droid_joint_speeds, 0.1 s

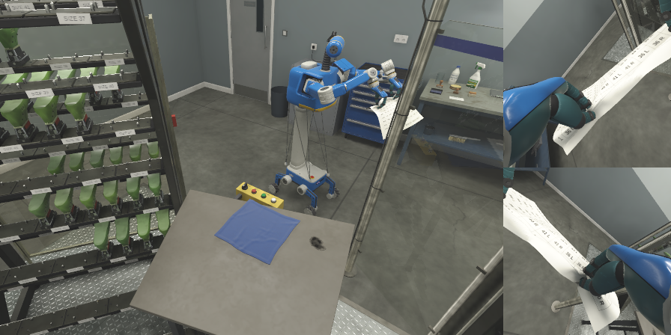R joints 86 59 -54 108 -109 93 -115, 577 -122 334, 0 1 -100, 100 0 0, 0, tips 15 45 122, 22 56 126, 4 54 124. L joints 76 50 -38 108 61 -104 60, 577 97 336, 0 1 -100, -100 0 0, 0, tips 16 -45 122, 21 -57 126, 4 -54 124. Torso joints 692. Base. Camera 1283 -1944 1116, -59 55 -59, 68 73 0

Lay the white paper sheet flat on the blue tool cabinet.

[-0.02, 0.03, 0.01, 0.02, 0.01, -0.01, -0.01, 1.00, 0.000, 0.000, 0.000, 0.000, 0.000, 0.000, 0.000, 0.000, 0.000, 0.02, -0.02, -0.01, -0.01, -0.01, -0.01, 0.01, 1.00, 0.000, 0.000, 0.000, 0.000, 0.000, 0.000, 0.000, 0.000, 0.000, 0.000, 0.080, 0.099, 0.29]
